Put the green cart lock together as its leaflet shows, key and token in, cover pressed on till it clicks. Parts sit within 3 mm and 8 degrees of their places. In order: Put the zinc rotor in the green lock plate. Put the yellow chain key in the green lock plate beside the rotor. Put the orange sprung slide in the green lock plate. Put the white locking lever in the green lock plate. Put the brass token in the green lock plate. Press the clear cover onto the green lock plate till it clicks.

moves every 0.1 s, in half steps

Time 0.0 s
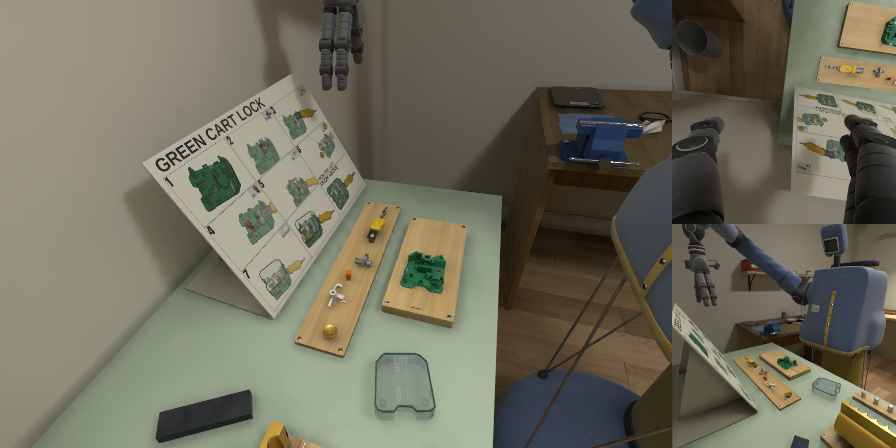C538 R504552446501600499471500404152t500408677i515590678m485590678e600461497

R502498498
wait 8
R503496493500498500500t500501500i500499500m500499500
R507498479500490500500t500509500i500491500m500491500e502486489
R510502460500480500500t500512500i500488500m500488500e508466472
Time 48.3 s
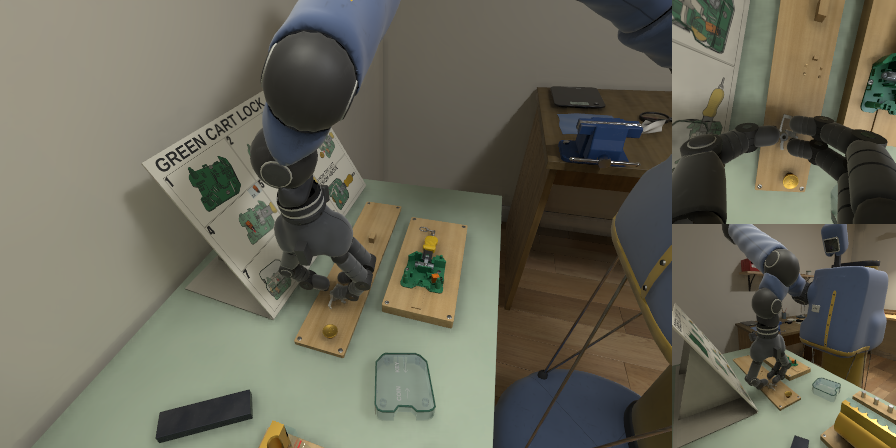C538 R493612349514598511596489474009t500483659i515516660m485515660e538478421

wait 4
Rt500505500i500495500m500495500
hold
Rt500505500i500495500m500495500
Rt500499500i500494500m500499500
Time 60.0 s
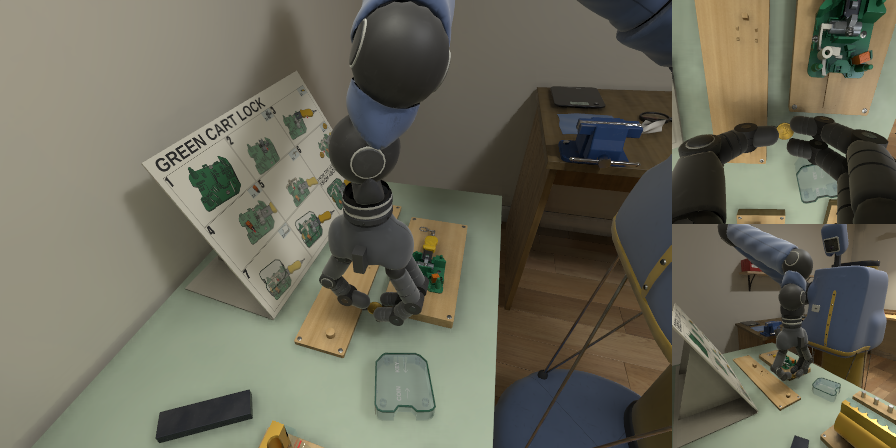C538 R509610336503600498594496465010t500482658i515516660m485515660e540478431

R572500523
R562498519
R551500514
R540500512
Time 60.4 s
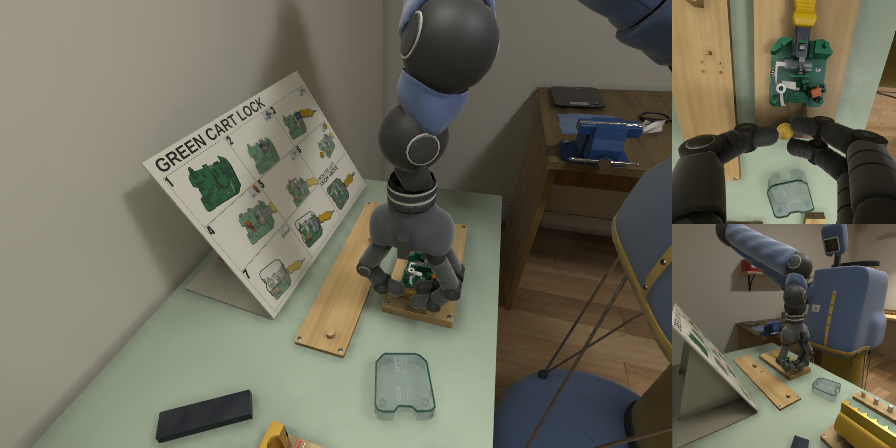C538 R524610341503600498594496465010t500482658i515516660m485515660e543477438

R525504506
R512506502
R504504499
R502500498
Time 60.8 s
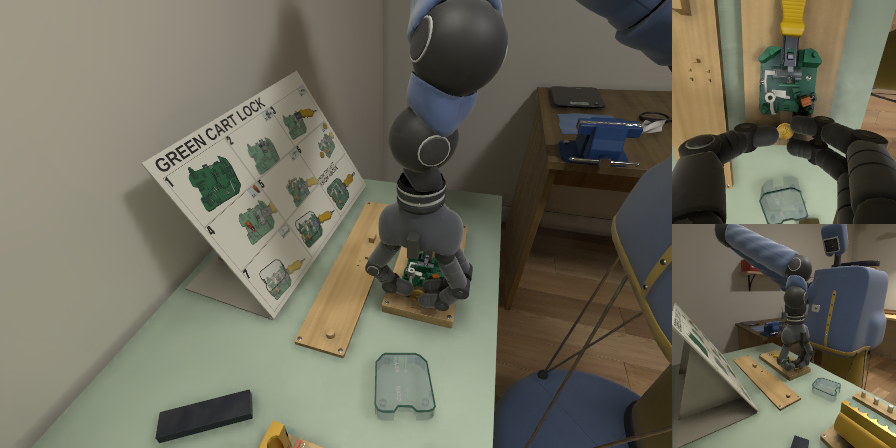C538 R526611342504600498594496465010t500482658i515516660m485515660e543478440

R502498498t500503499i500496497
hold
hold
R501500496502500500500
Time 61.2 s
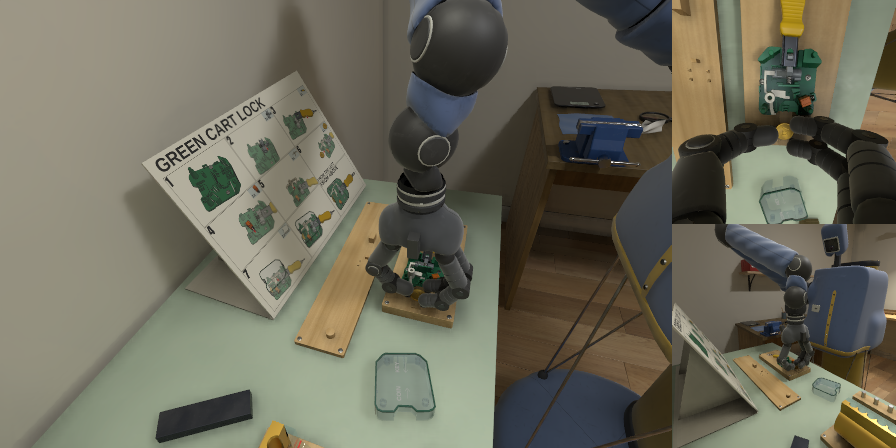C538 R526611342504600498594496465010t500482659i515516659m485514660e543478440

R501502496502500498500
R501504496
R502504498
R502502498
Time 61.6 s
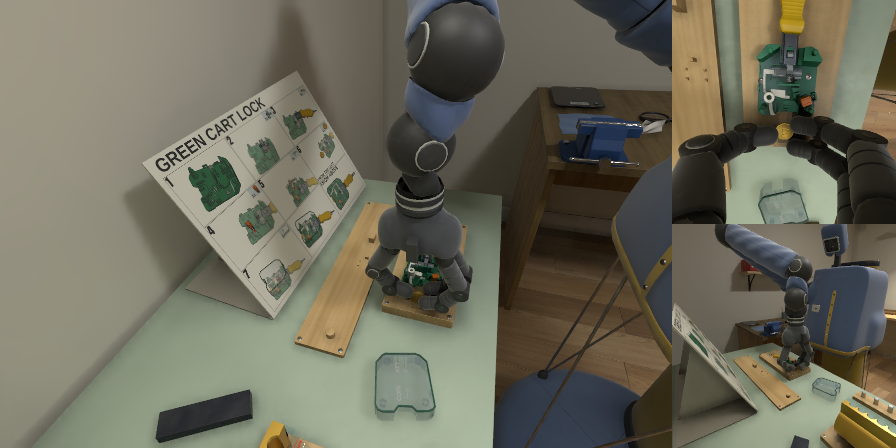C538 R526613342505600499594495465010t500482659i515516659m485514660e542478439

R502500498
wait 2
Rt500502499i500498499m500499499
Rt500500499i500499500m500499500
Rt500498500i500502500m500502500
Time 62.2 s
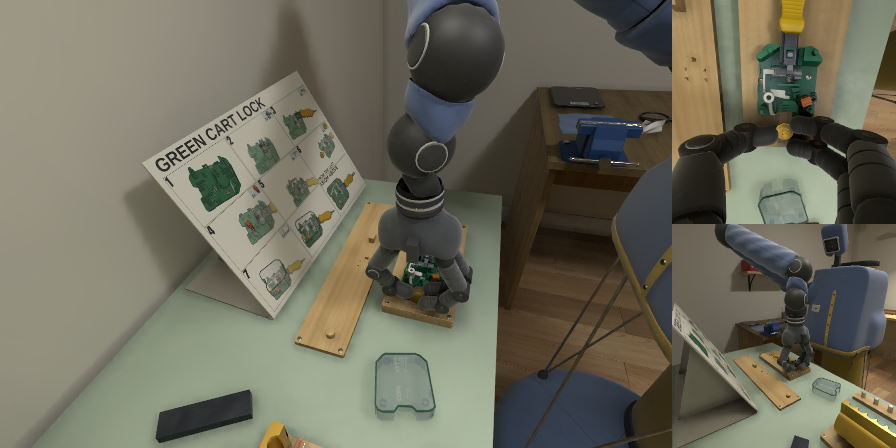C538 R526613342505600499594495465011t500481659i515516659m485514660e542479439

Rt500497500i500503500m500503500
Rt500496500i500505500m500505500
Rt500495500i500505500m500507500
Rt500497500
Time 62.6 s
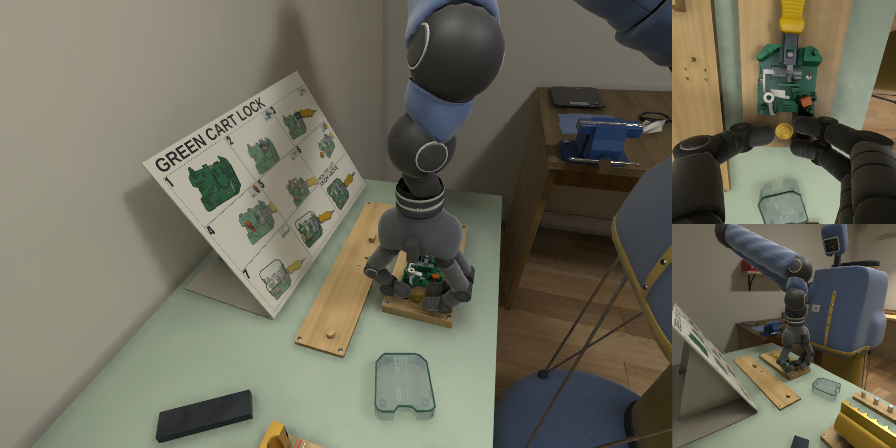C538 R526613342505600499594495465021t500477659i515520659m485520660e542479439

hold
hold
Ri500501501
R503494495
R505488491
